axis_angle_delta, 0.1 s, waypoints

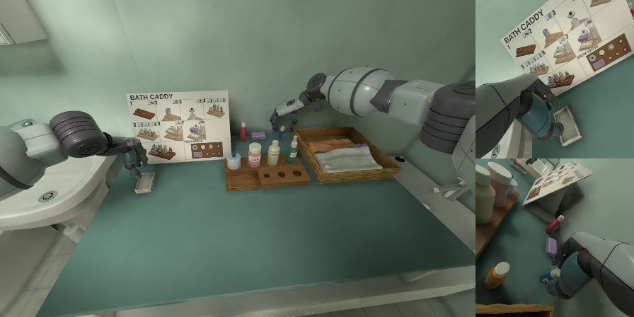R 969 -312 68, 14 -5 -99, 34 94 0, 39, tips 22 28 153, 30 89 154, 6 87 155. L 721 309 87, -1 0 -100, -100 -7 1, 41, tips 22 -27 153, 30 -88 155, 5 -89 154. Base. Head -6 41. Camera 239 -8 528, 75 -7 -66, -10 -100 0

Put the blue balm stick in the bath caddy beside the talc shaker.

right position: 0.0 0.0 -0.1; gripper: 3.5; thumb: 0.0 0.2 0.0; index: 0.0 -0.2 0.0; middle: 0.0 -0.2 0.0
left position: 0.0 0.0 0.0; rotation: 0.21 -0.18 -0.96 0.6; gripper: 4.1; thumb: 0.0 0.0 0.0; index: 0.0 0.0 0.0; middle: 0.0 0.1 0.0
base: -0.1 0.0 0.0
head: -0.4 -0.2
